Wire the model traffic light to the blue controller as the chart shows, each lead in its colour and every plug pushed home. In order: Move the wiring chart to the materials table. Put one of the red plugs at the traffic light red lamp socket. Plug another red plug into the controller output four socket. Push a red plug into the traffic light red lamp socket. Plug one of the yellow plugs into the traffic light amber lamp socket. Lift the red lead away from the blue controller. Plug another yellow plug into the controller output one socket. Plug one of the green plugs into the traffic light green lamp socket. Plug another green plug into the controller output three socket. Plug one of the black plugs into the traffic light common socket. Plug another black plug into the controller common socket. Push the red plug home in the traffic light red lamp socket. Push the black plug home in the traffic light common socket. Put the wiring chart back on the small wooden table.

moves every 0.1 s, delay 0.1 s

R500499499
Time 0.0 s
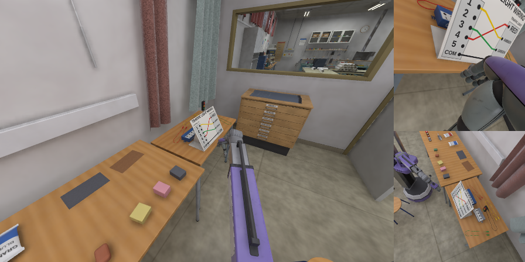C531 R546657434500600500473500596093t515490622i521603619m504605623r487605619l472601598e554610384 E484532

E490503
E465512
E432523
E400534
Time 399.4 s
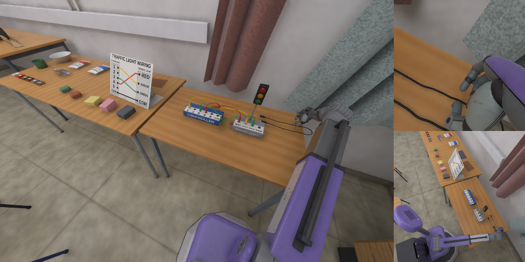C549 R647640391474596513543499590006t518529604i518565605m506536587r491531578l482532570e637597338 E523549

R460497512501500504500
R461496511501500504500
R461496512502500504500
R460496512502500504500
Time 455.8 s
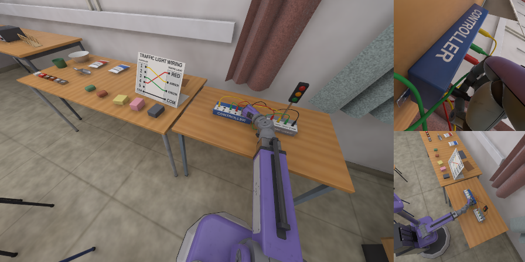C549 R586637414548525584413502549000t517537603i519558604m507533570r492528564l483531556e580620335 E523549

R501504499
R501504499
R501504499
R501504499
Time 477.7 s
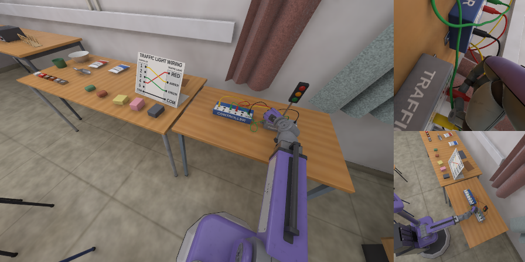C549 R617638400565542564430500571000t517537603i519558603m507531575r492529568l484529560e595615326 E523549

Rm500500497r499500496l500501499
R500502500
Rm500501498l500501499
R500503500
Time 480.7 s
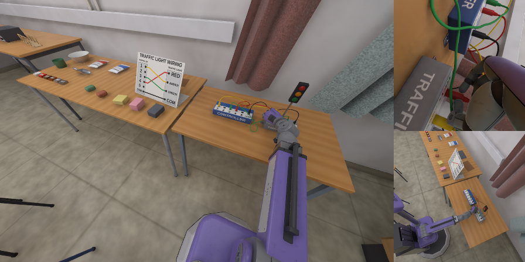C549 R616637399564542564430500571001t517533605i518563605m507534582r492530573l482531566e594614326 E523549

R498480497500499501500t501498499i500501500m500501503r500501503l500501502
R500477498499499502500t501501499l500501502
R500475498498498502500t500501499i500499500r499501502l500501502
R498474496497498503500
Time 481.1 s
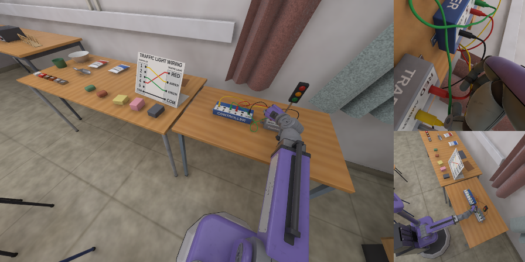C549 R615630398563544564429500570006t518529604i518566605m506536586r492531577l482532569e594609325 E523549

R494475493496497504500
R493478490495496505500
R495486492
hold
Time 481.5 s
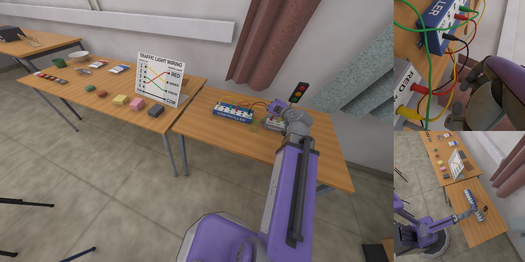C549 R613621395558551564426500567006t518530604i518565605m506536586r491532578l482533570e595599324 E523549

hold
hold
R504494496500497500500
R509489492500494500500
R517487486501489500500
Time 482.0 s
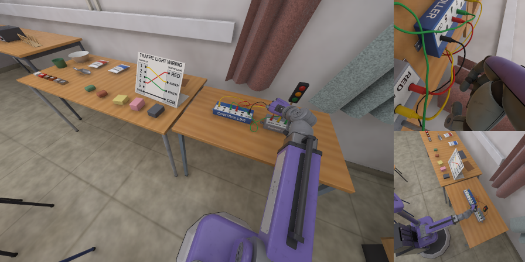C549 R613620394556551565424500565006t518530604i518565605m506536586r491532578l481533570e596597323 E523549

R523489482502486499500
R527493480502485499500
R528497480502485499500
R528502480502485499500
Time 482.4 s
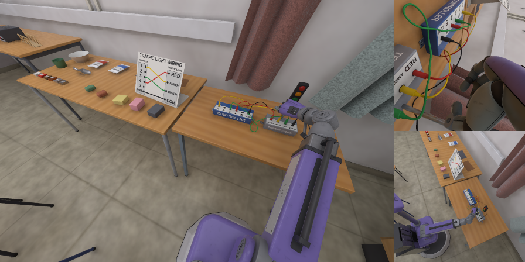C549 R621616388544549575414500550006t518530604i518565605m506536586r491532578l481533570e608594319 E523549

R528506480502484499500
R527510481502484499500
R526512483502485500500
R525516487502485500500
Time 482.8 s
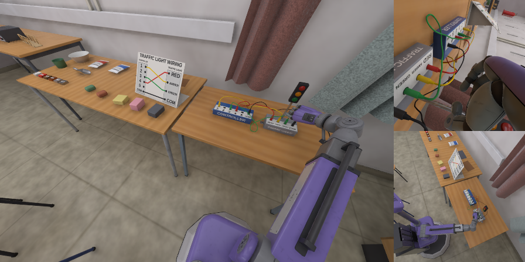C549 R631618381528546584405500531006t518530604i518565605m506536586r491532578l481533570e625596315 E523549

R523520491502485500500
R522524497502484499500
R520526501501485499500
R516524503501487500500
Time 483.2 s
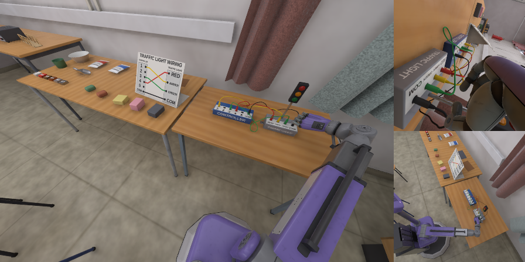C549 R639626379510543590401500511006t518530604i518565605m506536586r491532578l481533570e641603315 E523549

R511519503501491500500
R506510502500495500500
R502504500
hold
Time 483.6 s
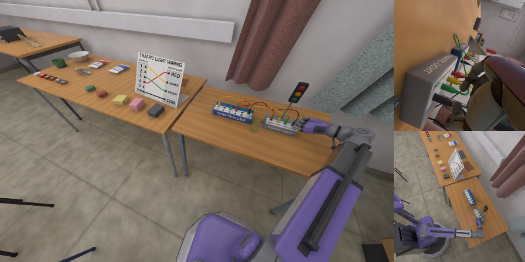C549 R643633380500542591400500500006t518530604i518565605m506536586r491532578l481533570e651610320 E523549

R500499499500500500500
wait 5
R499499500
hold
hold
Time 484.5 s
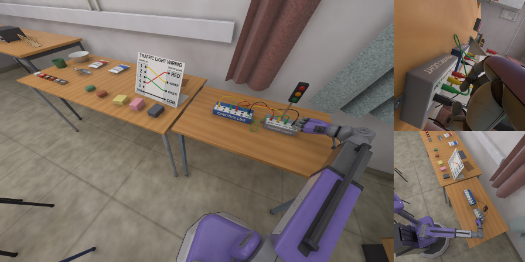C549 R643633380500543590400500500006t518530604i518565605m506536586r491532578l481533570e652610320 E523549

hold
R499501501
R499503504
R499506509
R499509513
R500509515
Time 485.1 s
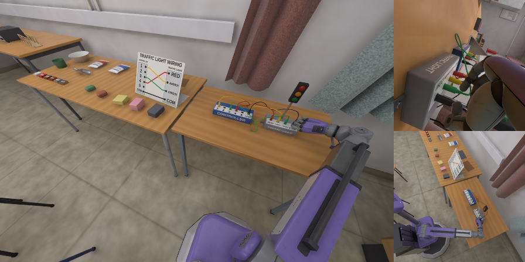C549 R642634382500543590400499500006t518530604i518565605m506536586r491532578l481533570e651611322 E523549

R501508514
R501505511
R500502508
R500500504
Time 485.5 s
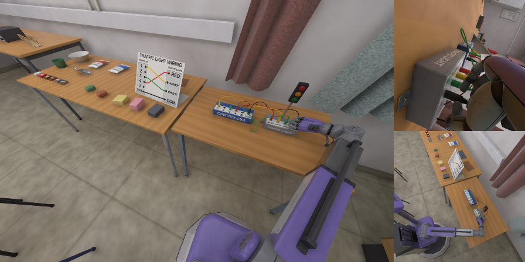C549 R642638387500543590400499500006t518530604i518565605m506536586r491532578l481533570e652614327 E523549

hold
R500499500
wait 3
Rt500503500i500497499
Rt500505500i501495499
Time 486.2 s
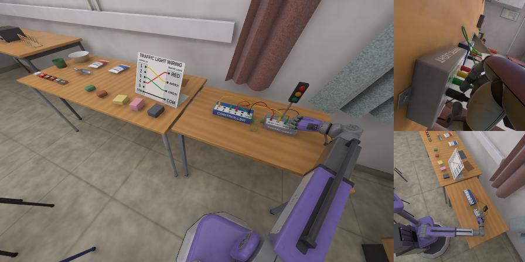C549 R642638389500543590400500500006t518530604i518565605m506536586r491532578l481533570e652614328 E523549

hold
Ri501496499
Rt500502500i500496499
R499499500t500498500i500496499
Rt500500499i500498499
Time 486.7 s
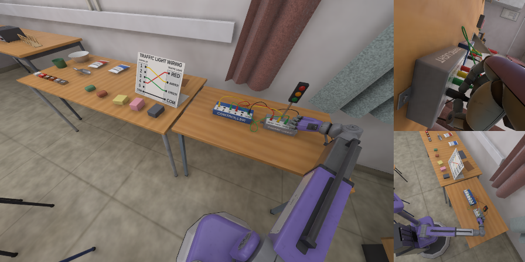C549 R642638389500543590400500500000t518534604i519560604m506536586r491532578l481533570e652614328 E523549

Rt500506497i501494497m500499497r500499496l501499498
Rt501513494i502490494m500498496l502499496
Rt501513493i502489493m500498496r500499496
Rt502513493i503487492m500498496r500499496l502500496
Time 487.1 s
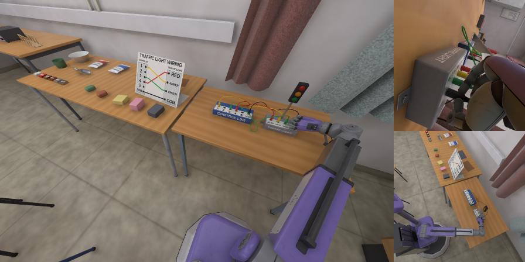C549 R642638389500543590400500500000t518535603i519558603m506535584r491531576l482532568e652614328 E523549

Rt502514492m500498496r500499496l502499496
Rt501514492m500499496r500499496
Rm500499496r500499496l501499496
Rt502514491m500499496r500499496l501499496
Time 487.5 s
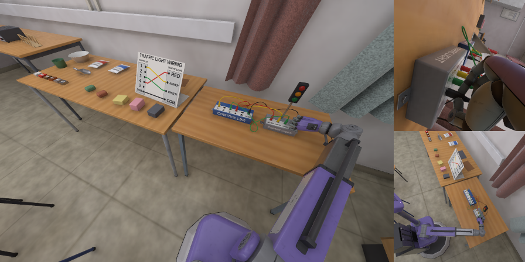C549 R642638389500543590400500500000t518536604i519557603m507533579r491530573l483531563e652614328 E523549

Rm500499496r500499496
R500500500m500499496r500499496l500500498
R500501500m500500496r500500496
Rr500500496l500501499
R500502499
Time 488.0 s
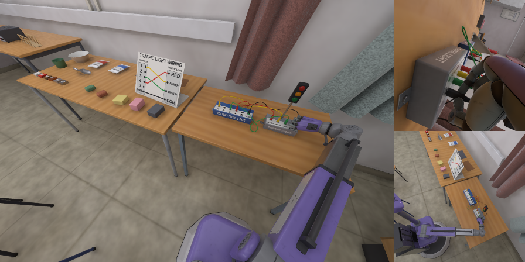C549 R642638389500543590400500500000t517536604i519557603m507532573r492529567l483530558e652614328 E523549

R500503499m500501497r500500496l500501499
R500503500
R500503500
R500504501
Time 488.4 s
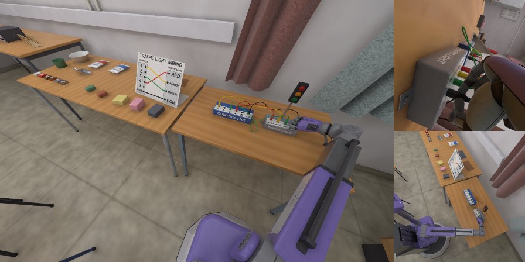C549 R642638389500543590400500500000t517536604i519557603m507533570r492529565l483531556e652615328 E523549

R500504500
R500504500
R500505500
hold
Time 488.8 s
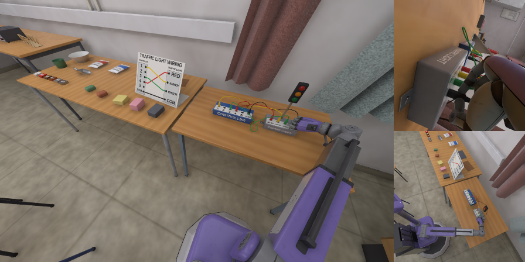C549 R642639389500543590400499500000t516537604i519557603m507533570r492529564l483531556e652615328 E523549

R500505501
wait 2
R500503501
R500502501
R500501501
R500500500
R500500500t504514490i503488493l501500501
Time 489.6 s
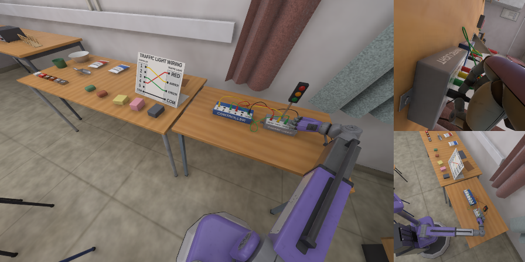C549 R642638389500543590400499500000t517536604i519557603m507533570r492529564l483531556e652615328 E523549

hold
hold
R500500500t501508496i501494497r500500499
R500500499t499500500i500500499r499500500l499500500
R500499496t500499500i500501500r499500500l499500500
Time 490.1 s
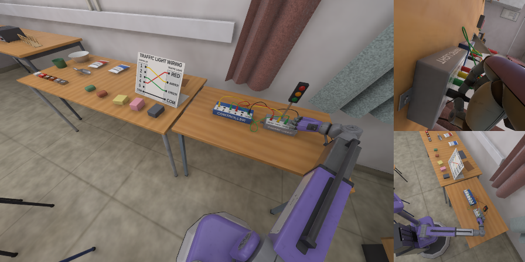C549 R642638389500543590400500500000t517536604i519558603m507533570r492529564l483531556e652615328 E523549

R499498492r500500499
R499495487t501499500r501500500l501500500
R499492483t500498500i500501500
R499489481t500494501i499505501m500500501r500500501l501500501
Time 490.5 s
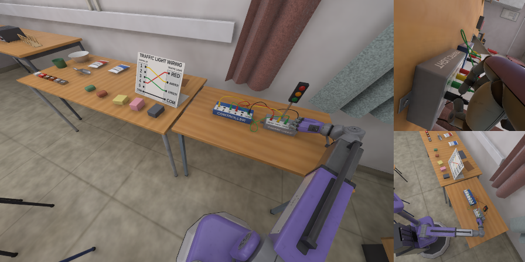C549 R642637385500543590400500500000t517535605i519559603m507533570r492529565l482531556e652614325 E523549

R500487480t500495499i499506501m500502505r499501505l500500502
R500486481t500497499i499505501m500501510r499501506l500500507
R500487484m500502512l500501511
R499491490m500501507r500502508l500501509
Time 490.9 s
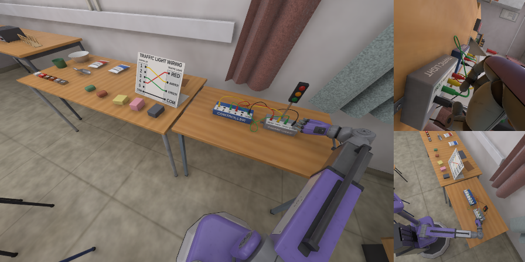C549 R642633378500543590400500500004t517530604i518565605m507534577r491529570l483531560e651610319 E523549

Rm500502505r500501503l500500503
R500499499m500501503r500501503l500501502
Rr500501503l500501502
Rm499501503r500501503
R500499499m499501503l500500504
R500496499l500500503e499496499
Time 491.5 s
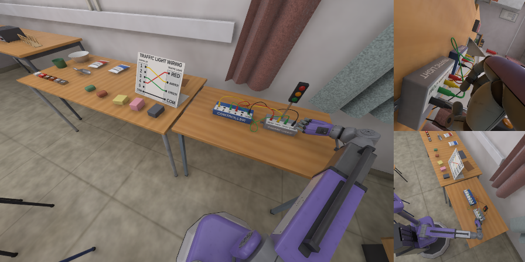C549 R642631376500543590400500500005t517530604i518565605m507535584r491531577l482532567e651609317 E523549

R500491499e499491499
R500486500e499486500
R500482500e499483500
R499479500e499481500
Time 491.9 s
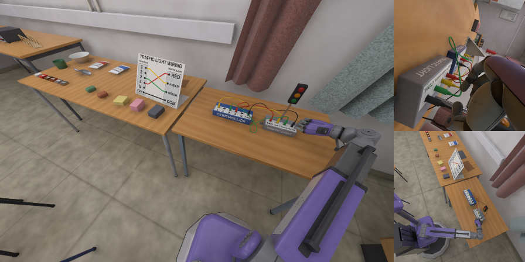C549 R640629375501543590400500501005t517530604i518565605m506536586r491532578l482532570e648607315 E523549

R499481499e498482500
R500479499e499480499
R500485499e499485499
R500484499e500484499
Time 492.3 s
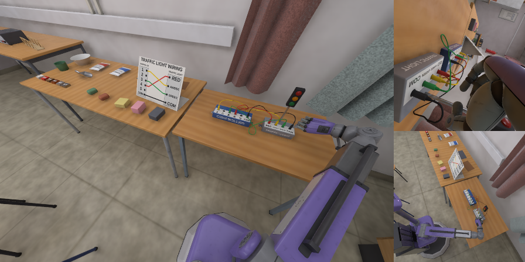C548 R640626376501543590400500501006t517530604i518565605m506536586r491532578l482532570e648603316 E523549

R500481499e499481500
R500478499e500479500
R500480500e500480499
R500481500e499481500
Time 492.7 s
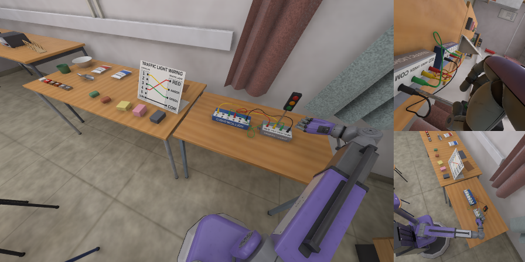C549 R641627378500543590400500501006t517530604i518565605m506536586r491532578l482532570e649604319 E523549

R500482500e499482500
R499483499e499483499
R499478499e499478499
R500475499e499475499
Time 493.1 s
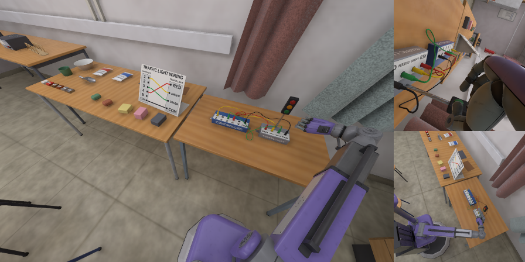C549 R643627372501543590400500502006t517530604i518565605m506536586r491532578l482532570e650605313 E523549

R500475499e500476500
R500477499e499477499
R500477500e500478500
R500480500e500481500
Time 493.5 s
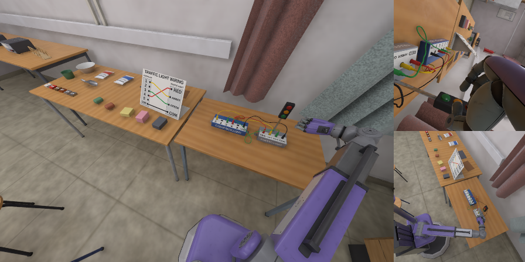C549 R641628374500543590400500500006t517530604i518565605m506536586r491532578l482532570e649605314 E523549

R500484499e499484500
R499482499e499482499
R500478499e499478500
R500476500e499476500
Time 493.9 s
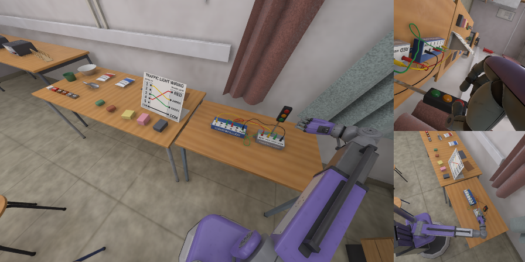C549 R643628376501543590400500501006t517530604i518565605m506536586r491532578l482532570e651605317 E523549

R500476499e500477500
R500478499e499478499
R500479499e499479499
R500479500e500479499
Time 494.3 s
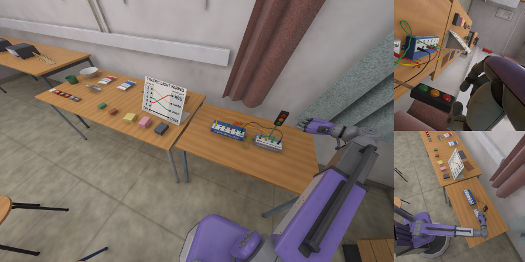C548 R642626377501543590400500501006t517530604i518565605m506536586r491532578l482532570e650604317 E523549

R499478500e499478499
R499476499e498476499
R500475499e499475499
R500475499e500476500
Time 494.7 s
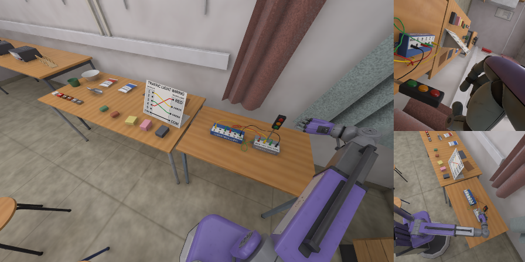C548 R641628378501543590400500501006t517530604i518565605m506536586r491532578l482532570e649606318 E523549

R500477499e499477499
R500478499e499478499
R500477499e500478500
R500478499e499478499
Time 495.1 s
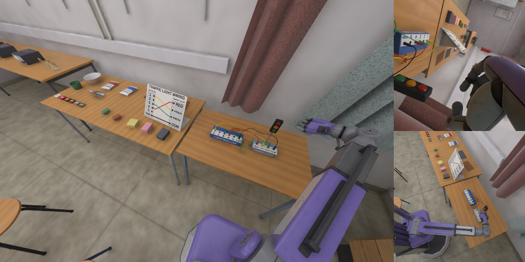C549 R642624378501543590400500502006t517530604i518565605m506536586r491532578l482532570e650602319 E523549

R499481499e499481499
R500484500e499484500
R500489500e499488499
R500494499
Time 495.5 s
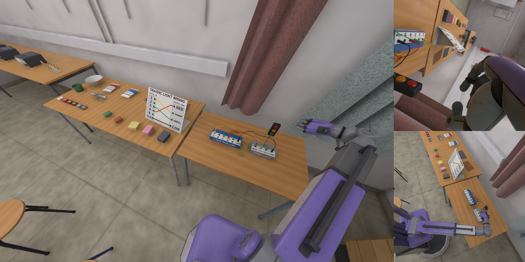C549 R641629373501543590400500501006t517530604i518565605m506536586r491532578l482532570e649607313 E523549

hold
hold
hold
hold
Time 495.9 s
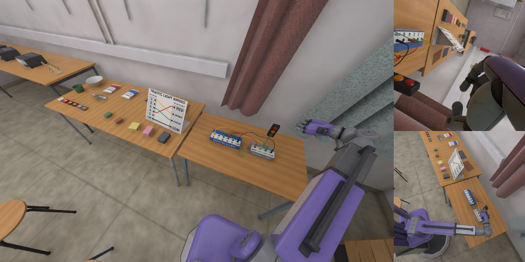C549 R643631374501543590400500502006t517530604i518565605m506536586r491532578l482532570e651609314 E523549

B500501500
B501505500
B502513500
B504522500
B506531500
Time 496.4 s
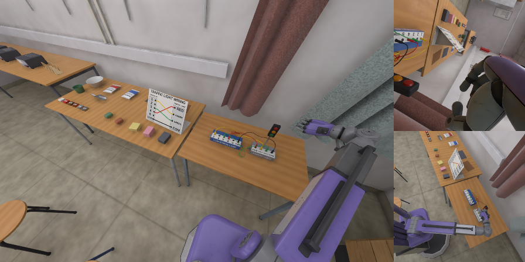C549 R642631375501542591400499501006t517530604i518565605m506536586r491532578l482532570e649609315 E523549

B507539500
B508546500
B510551500
B511557500
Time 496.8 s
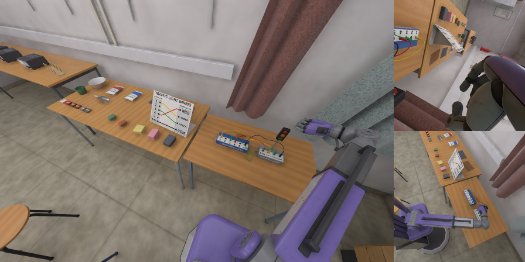C549 R640629373501543590400499502006t517530604i518565605m506536586r491532578l482532570e647607314 E523549

B511562500
B512567500
B513570500
B513571500
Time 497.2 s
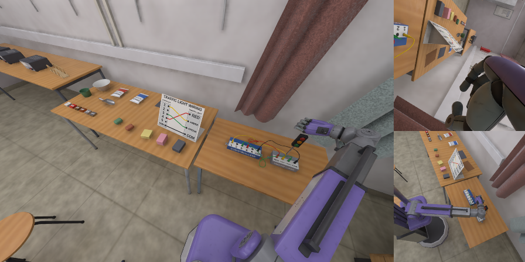C549 R640630378501542591400499501005t517530604i518565605m506536586r491532578l482532570e647608318 E523549

B513571500
B513570500
B513569500
R499499500 B512566500
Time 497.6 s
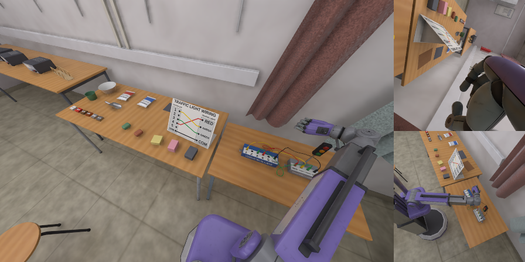C549 R639629377501543590400500501006t517530604i518565605m506536586r491532578l482532570e647607317 E523549

B511563500
B510559500
B510553500
B509545500
